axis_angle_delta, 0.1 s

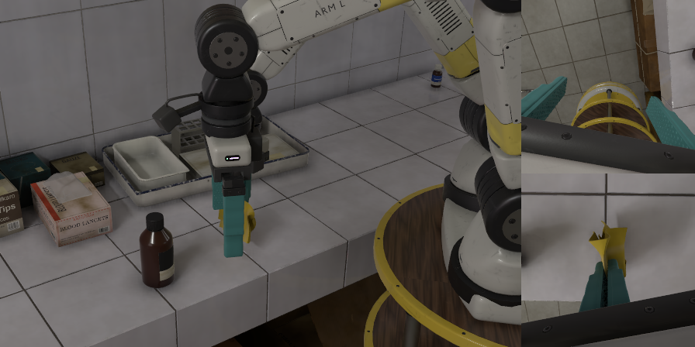R 556 -26 86, 1 0 -100, -52 -86 -1, 3. L 500 344 292, 0 0 -100, 35 -94 0, 110. Camera 313 1186 841, 14 -87 -48, -98 -17 2

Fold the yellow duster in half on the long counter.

right position: 1.8 -1.3 1.2; rotation: 0.01 -0.50 -0.87 6.9; gripper: 0.0
left position: 0.0 0.0 0.0
